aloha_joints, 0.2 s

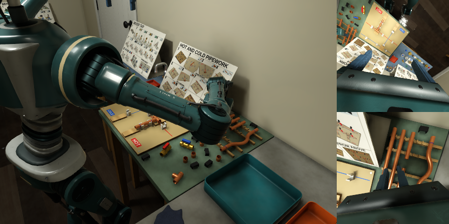R joints 37 68 -48 95 61 -61 21, 504 -425 90, 39 -2 -92, 6 -100 5, 23. L joints 120 8 -76 70 -66 115 -108, 416 1 511, 0 0 -100, 0 100 0, 110. Torso joints 471. Base. Camera -301 -658 683, 70 43 -58, 53 -85 1
[2.087, 0.132, -1.318, 1.230, -1.153, 2.012, -1.882, 1.00, 0.638, 1.181, -0.846, 1.652, 1.057, -1.070, 0.362, 0.20, 0.471, 0.000, 0.000, 0.000]

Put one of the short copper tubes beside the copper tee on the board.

[2.087, 0.132, -1.318, 1.230, -1.153, 2.012, -1.882, 1.00, 0.615, 1.169, -0.833, 1.628, 0.980, -1.052, 0.530, 0.20, 0.471, 0.000, 0.000, 0.000]
